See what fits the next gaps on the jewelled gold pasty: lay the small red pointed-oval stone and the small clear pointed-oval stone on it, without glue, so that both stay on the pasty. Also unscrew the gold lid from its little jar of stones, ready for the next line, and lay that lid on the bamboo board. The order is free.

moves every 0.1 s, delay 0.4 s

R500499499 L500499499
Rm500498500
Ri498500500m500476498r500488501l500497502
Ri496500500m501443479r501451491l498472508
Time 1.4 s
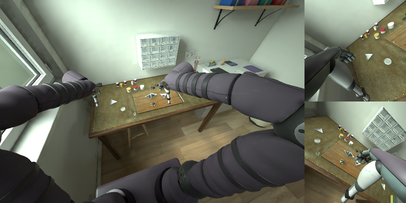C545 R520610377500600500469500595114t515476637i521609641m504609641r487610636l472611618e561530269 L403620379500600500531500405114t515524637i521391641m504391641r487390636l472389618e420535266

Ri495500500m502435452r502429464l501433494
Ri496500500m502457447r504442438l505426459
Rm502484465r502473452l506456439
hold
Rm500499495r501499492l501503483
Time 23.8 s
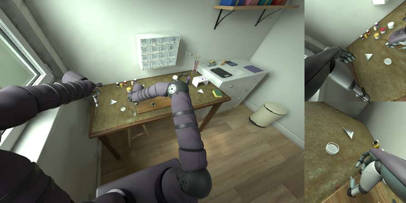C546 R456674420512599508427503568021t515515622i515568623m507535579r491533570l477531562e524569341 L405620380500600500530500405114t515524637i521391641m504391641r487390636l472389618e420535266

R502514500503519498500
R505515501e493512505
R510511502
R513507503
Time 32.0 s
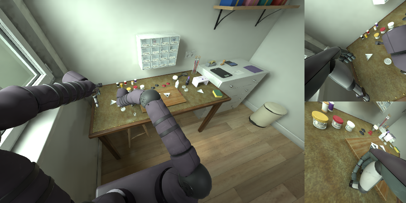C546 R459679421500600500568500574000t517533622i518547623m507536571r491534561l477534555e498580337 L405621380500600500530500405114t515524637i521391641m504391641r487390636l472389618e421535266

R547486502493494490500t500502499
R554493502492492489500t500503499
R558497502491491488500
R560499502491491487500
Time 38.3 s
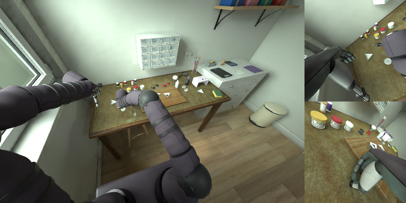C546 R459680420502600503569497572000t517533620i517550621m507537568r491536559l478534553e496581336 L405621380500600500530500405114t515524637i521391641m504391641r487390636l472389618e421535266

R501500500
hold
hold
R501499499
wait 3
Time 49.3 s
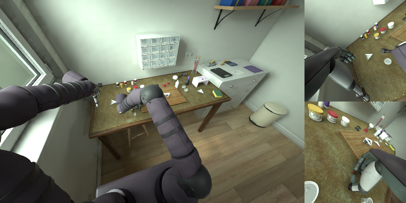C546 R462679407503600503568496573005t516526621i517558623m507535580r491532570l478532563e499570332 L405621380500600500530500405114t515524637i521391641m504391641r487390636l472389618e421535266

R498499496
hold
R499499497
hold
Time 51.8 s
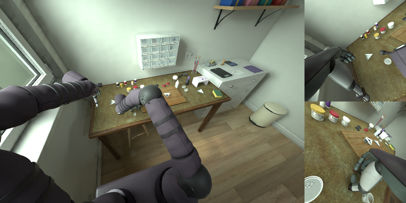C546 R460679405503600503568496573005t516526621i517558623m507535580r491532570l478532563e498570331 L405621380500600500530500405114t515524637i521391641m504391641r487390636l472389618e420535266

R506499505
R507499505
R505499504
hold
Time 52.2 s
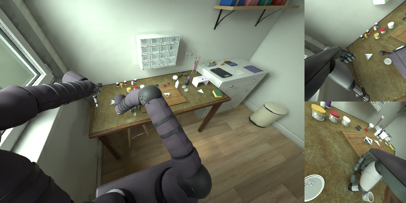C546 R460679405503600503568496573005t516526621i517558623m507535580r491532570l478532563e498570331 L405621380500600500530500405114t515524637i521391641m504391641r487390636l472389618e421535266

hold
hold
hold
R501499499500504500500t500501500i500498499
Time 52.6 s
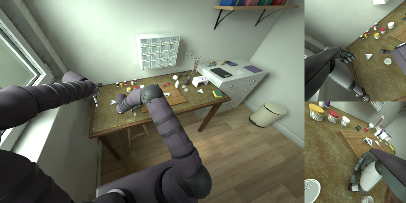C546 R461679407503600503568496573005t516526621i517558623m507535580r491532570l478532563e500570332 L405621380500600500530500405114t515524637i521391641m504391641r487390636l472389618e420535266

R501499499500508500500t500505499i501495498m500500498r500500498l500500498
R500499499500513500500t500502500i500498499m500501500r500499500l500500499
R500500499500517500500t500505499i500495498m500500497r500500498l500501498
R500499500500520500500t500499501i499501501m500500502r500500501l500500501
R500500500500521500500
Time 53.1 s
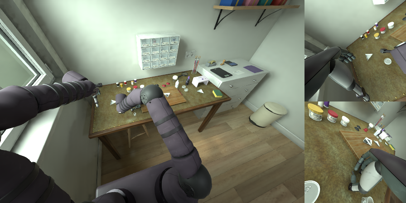C546 R461679407503600503570496571002t516528621i517556622m507535579r491532569l478532562e499571332 L405621380500600500530500405114t515524637i521391641m504391641r487390636l472389618e420535266

R500499500500521500500
R500500499500520500500r500500501l500500501
R500501499500516500500
R501503499500512500500
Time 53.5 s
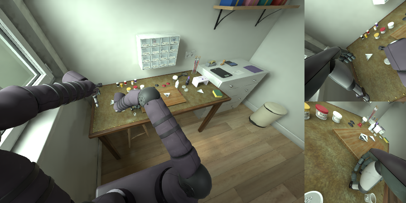C546 R461679407503600502583496556001t516529622i517555622m507535579r491532569l478532562e496576333 L405621380500600500530500405114t515524637i521391641m504391641r487390636l472389618e421535266

R501503500
R501502500
hold
hold
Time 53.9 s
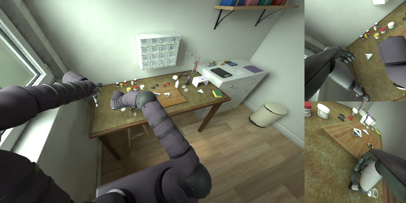C546 R461679407503600502591496540002t516528622i516556623m507535580r491532570l478532563e493580334 L405621380500600500530500405114t515524637i521391641m504391641r487390636l472389618e421535266

Rt501505500i501495500
hold
Ri501495500
R501501499i500495500
Ri500495500
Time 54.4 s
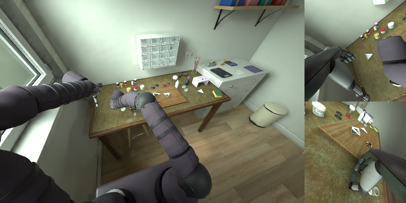C546 R461680407503600501593497537001t516529621i516556623m507535580r491532570l478532563e492582334 L405621380500600500530500405114t515524637i521391641m504391641r487390636l472389618e421535266

Rt500497500i500499500
Rt500500499i501498498m500500497r500500497l500500498
Rt500502499m500500496r500500496l500500497
Rt500504499i500497499m500500496l500500497
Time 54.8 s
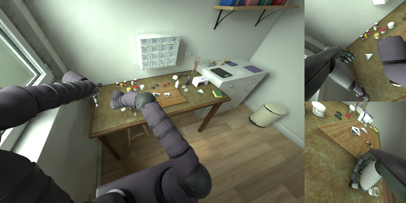C546 R461680407503600501593496536000t517533621i517550623m507535580r491532570l478532563e492582334 L405621380500600500530500405114t515524637i521391641m504391641r487390636l472389618e421535266

Rm500500496r500500496l500501497
Rm500500496l500501497
Rm500500496r500501496l500501497
Rm500500496r500501497l500501497
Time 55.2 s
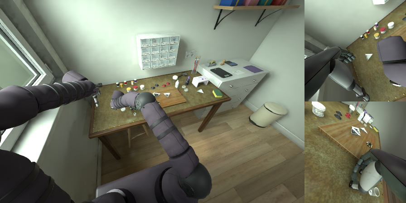C546 R461680407503600501593496536000t517532621i518549622m507535577r491532567l478532560e492582334 L405621380500600500530500405114t515524637i521391641m504391641r487390636l472389618e420535266

Rm500501497r500501497l500501497
hold
Rm500501498r500502498l499501498
hold
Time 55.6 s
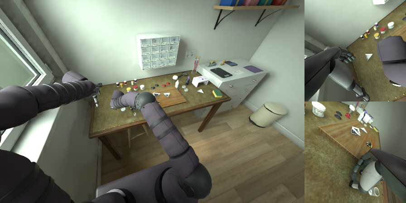C546 R461680407503600501593496536000t517533621i517549622m507535572r491533563l478533557e492582334 L405621380500600500530500405114t515524637i521391641m504391641r487390636l472389618e421535266

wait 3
R501500499
hold
hold
R501499499
hold
hold
R500498499
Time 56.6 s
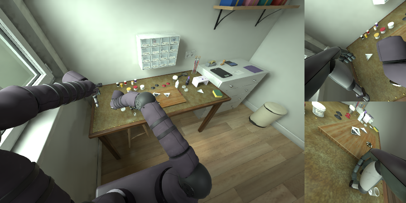C546 R461680407503600501593496536000t517533621i517549622m507536568r491535559l477535553e492582334 L405621380500600500530500405114t515524637i521391641m504391641r487390636l472389618e421535266

R500497499i501496498m500501500
R500496499
R501496499
R501495499
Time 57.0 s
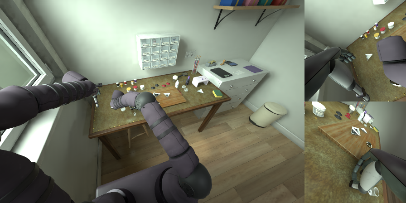C546 R461680407503600501593496537000t517533621i517549622m507536568r491535559l477535553e492582334 L405621380500600500530500405114t515524637i521391641m504391641r487390636l472389618e421535266

R501494500
hold
hold
R501498499
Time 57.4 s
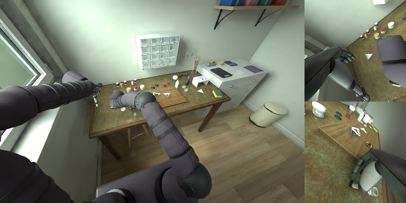C546 R461679407503600501593496537000t517533621i518548622m507537568r491535559l477535553e492581334 L405621380500600500530500405114t515524637i521391641m504391641r487390636l472389618e421535266

hold
hold
hold
R502493500
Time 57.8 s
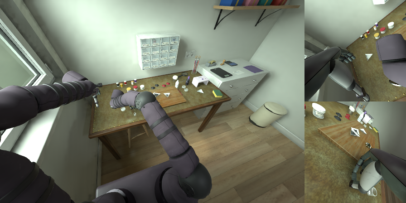C546 R461678407503600501593496537000t517533621i518548622m507537568r491535559l477535553e492581334 L405621380500600500530500405114t515524637i521391641m504391641r487390636l472389618e421535266

R503486500
R504477501
R508473501501499501500
R519474503503496503500e522471497
R532479505505492504500e534462496
R544487507507489506500
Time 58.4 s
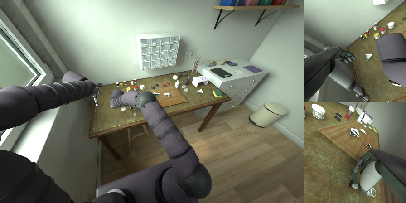C546 R461675407503600501593496537000t517533621i518548622m507537568r491535559l477535553e493579333 L405621380500600500530500405114t515524637i521391641m504391641r487390636l472389618e421535266

R551494507509487508500
R554497508510486509500
R556499507510485509500
R556500507510484509500
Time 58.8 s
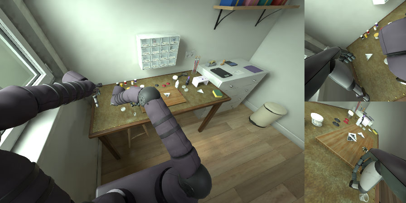C546 R467668409500600505591498541000t517533621i518548622m507537568r491535559l477535553e502568332 L405621380500600500530500405114t515524637i521391641m504391641r487390636l472389618e421535266

R556501507510484509500
R556501507510485509500e548479492
R555501506510485509500
R548501505508487508500
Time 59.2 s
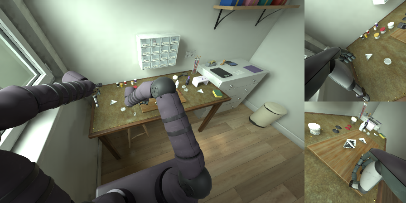C546 R483667413490598515584500555000t517533621i518548622m507537568r491535559l477535553e516556328 L405620380500600500530500405114t515524637i521391641m504391641r487390636l472389618e420535266

R541502503507489507500e556498503
R534502503506490506500e566507508
R532501504506491505500e574513509
R531499505506491505500t501504499i500498499e574517506
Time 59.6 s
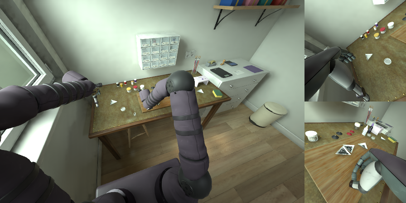C546 R498667416480595523575500566000t517533621i518548622m507537568r491535559l477535553e527551326 L405620380500600500530500405114t515524637i521391641m504391641r487390636l472389618e420535266

R526497505505493505500e562516502
R518496504e540512500
hold
R503498501502499501500
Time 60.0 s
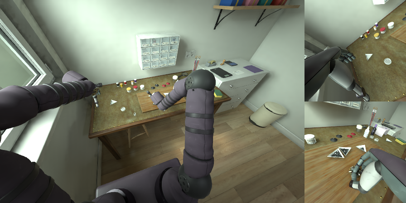C546 R510668417470592526566500576000t517533621i518548622m507537568r491535559l477535553e551553328 L405620380500600500530500405114t515524637i521391641m504391641r487390636l472389618e420535266

hold
R500499499
hold
hold
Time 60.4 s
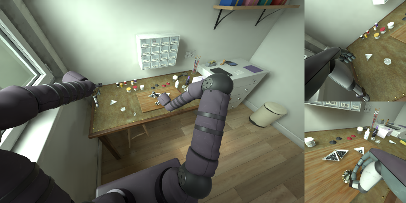C545 R514667418465590528561499579000t517533621i518548622m507537568r491535559l477535553e560555328 L403620379500600500531500405114t515524637i521391641m504391641r487390636l472389618e420535266

hold
R499505500500496500500
R498510501500493500500
R498513501500492500500
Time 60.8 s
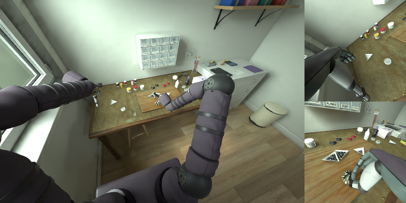C545 R514667418465589528561499579000t517533621i518548622m507537568r491535559l477535553e561555328 L404620379500600500531500405114t515524637i521391641m504391641r487390636l472389618e420535266

R499511501500494500500e511514508
R499508500e511512506
R500505500e510510505
R500503499e506507503
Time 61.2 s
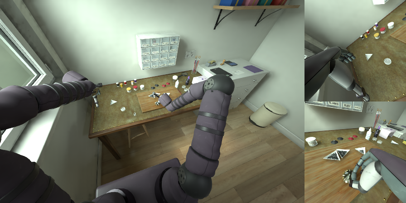C545 R514670418464589526557499582000t517533621i518548622m507537568r491535559l477535553e562557329 L404620379500600500531500405114t515524637i521391641m504391641r487390636l472389618e420535266

R499501499e503504502
hold
hold
hold
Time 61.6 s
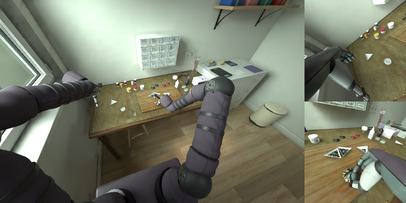C545 R513672419463589525554499584000t517533622i518548622m507537568r491535559l477535553e565560330 L404620379500600500531500405114t515524637i521391641m504391641r487390636l472389618e420535265

hold
R500500499e504504502
Re504504502
hold
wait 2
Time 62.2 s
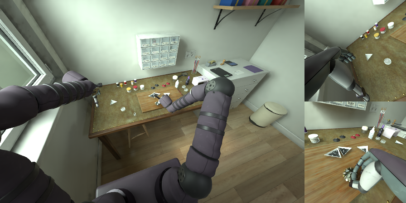C545 R513673419463589525554499584000t517533622i518548622m507537568r491535559l477535553e566561331 L404620379500600500531500405114t515524637i521391641m504391641r487390636l472389618e420535266

Rt500503499i500498500
Rt500501500i500499500
Rt500499500i500501500
Rt500496500i500503500
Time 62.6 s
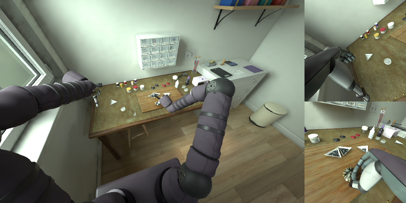C545 R513673419463589525554499584000t517533621i518548622m507537568r491535559l477535553e567562331 L404621379500600500531500405114t515524637i521391641m504391641r487390636l472389618e420535266

Rt499495500i499505500
hold
hold
Rt500499500
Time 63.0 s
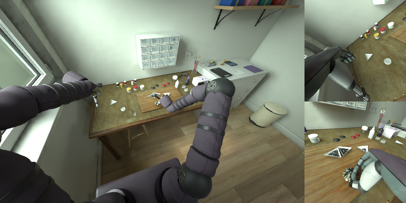C545 R513673419463589525554499584000t517533622i518548622m507537568r491535559l477535553e567562331 L404621379500600500531500405114t515524637i521391641m504391641r487390636l472389618e420535266

hold
R500497499
R500495499t500501500i500502500m500499505r500498504l501498504e504501499
R501490498m500499507r500498507l501498506e506499496
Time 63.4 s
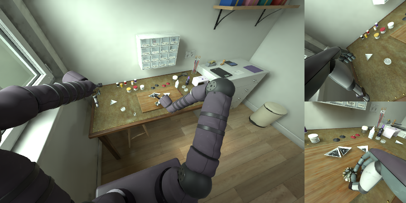C545 R513673419463589525554499584001t517528622i517553622m507537568r491535559l477535553e567562331 L404621379500600500531500405114t515524637i521391641m504391641r487390636l472389618e420535266

R502486498500499499500m499500507r500498508l500499506e507496493
R502479498499497498500m499499506r500499506l500499505e506491489
R501473498499495497500e504488487
R499472499497490494500m500500503r500500502l500499502e499484486
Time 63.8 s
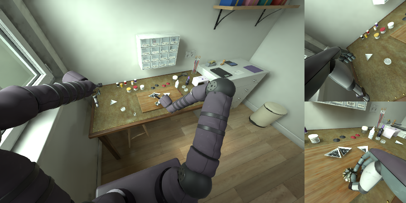C545 R513672419463589525554499584001t517529621i517554622m507536571r491534562l477533555e567562331 L404621379500600500531500405114t515524637i521391641m504391641r487390636l472389618e420535266

R499475498496485491500m500500502r500500501l500500501
R499478499495481488500
R499479498495480487500
R498479498495479487500
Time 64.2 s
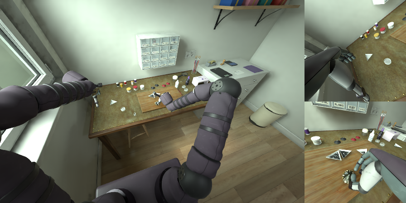C545 R514665418465591522550498586001t517529621i517555623m506535578r491532569l478532562e569558327 L404620379500600500531500405114t515524637i521391641m504391641r487390636l472389618e420535265

R498480498495479488500
R498483498496482489500
R499486499497486492500
R499491498498491494500
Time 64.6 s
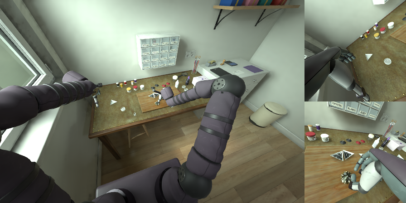C545 R514659417474596511531498595001t517529621i517555623m506535579r491532570l478532562e565552323 L404620379500600500531500405114t515524637i521391641m504391641r487390636l472389618e420535266

R500495499499495497500
R500497499
hold
hold
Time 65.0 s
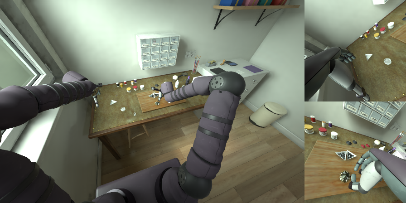C545 R514655416482598503514500599001t517529621i517555623m506535579r491532570l478532562e561549321 L404620379500600500531500405114t515524637i521391641m504391641r487390636l472389618e420535266

hold
hold
Li499500500m500508500r500502500
Li497500500m500533494r500525500l499510505
Li495500500m501565467r501559483l499545506
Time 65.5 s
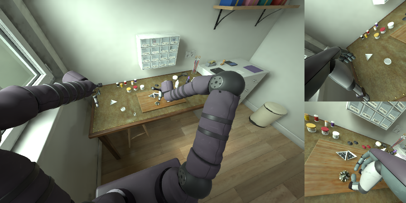C545 R514654416483599502512500599001t517529621i517555623m506535579r491532570l478532562e560548320 L404620379500600500531500405114t515524637i521391641m504391641r487390636l472389618e420535266

Li495500500m502559449r503568452l503575481
Lm502534451r504546439l506564448
Lr503517461l505528443
Lm501502489r501503486l503504468
Lr500500493l501498489
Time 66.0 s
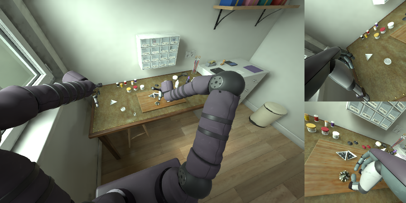C545 R514654416483599502512500599001t517529621i517555623m506535579r491532570l478532562e560548320 L404620379500600500531500405091t515525637i517391641m505446620r488438627l471422626e420535266

Ll501499495
L502499501501501499500r500500496
L509500508502502498500
L519501517503505496500
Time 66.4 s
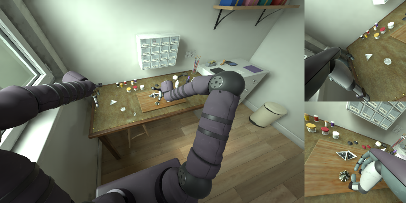C545 R514654416483599502512500599001t517529621i517555623m506535579r491532570l478532562e560548320 L404620379500600500531500405082t515525637i515391641m507465580r491468574l477470566e420535266

L532502529506508493500
L544503540508511490500
L556503550512513487500e502516535
L566502558515514484500e502520541
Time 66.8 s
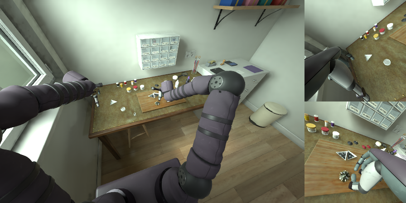C545 R514654416483599502512500599001t517529621i517555623m506535579r491532570l478532562e560548320 L405621380501600501529500404082t515525637i515391641m507465580r491468570l478468562e420535266

L574501564518514480500e502526545
L578498569521512477500e500532549
L577495572524509474500e497538551
L571490573526504472500e495543551
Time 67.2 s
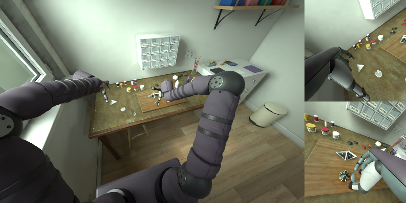C545 R514654416483599502512500599001t517529621i517555623m506535579r491532570l478532562e560548320 L422622396515598510516508402082t515525637i515391641m507465580r491468570l478468562e420540277

L559487572527497470500e492549549
L542486569526490469500e490554547
L522489566523483469500e488558543
L500495561518476469500e487561539
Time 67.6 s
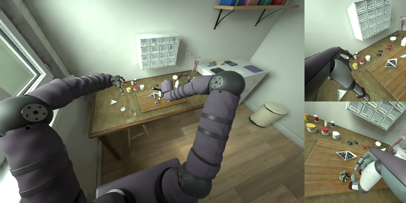C545 R514654416483599502512500599001t517529621i517555623m506535579r491532570l478532562e560548320 L448620420541586528509527404082t515525637i515391641m507465580r491468570l478468562e420550292

L479504555512471470500e487563535
L462516547506467471500e486563529
L450527537500466473500e487560524
L445537527495468474500e488557520
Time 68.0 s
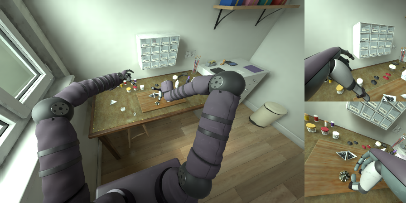C545 R514654416483599502512500599001t517529621i517555623m506535579r491532570l478532562e560548320 L460615443560559554533544416082t515525637i515391641m507465580r491468570l478468562e418567306

L445544518491471477500e490553516
L450547511489475480500e493547511
L457544505488479483500e495539508
L466538501489484486500e497531506
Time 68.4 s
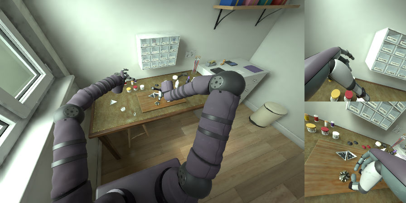C545 R514654416483599502512500599001t517529621i517555623m506535579r491532570l478532562e560548320 L447621457551540576571530436082t515525637i515391641m507465580r491468570l478468562e414585314

L476529498492489490500e498522504
L486518497495494494500
L493509498497497497500
hold
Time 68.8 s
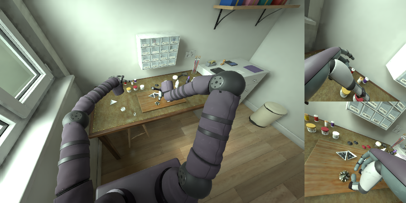C545 R514654416483599502512500599001t517529621i517555623m506535579r491532570l478532562e561548320 L432635461539541582589507454082t515525637i515391641m507465580r491468570l478468562e411598317

hold
hold
hold
hold
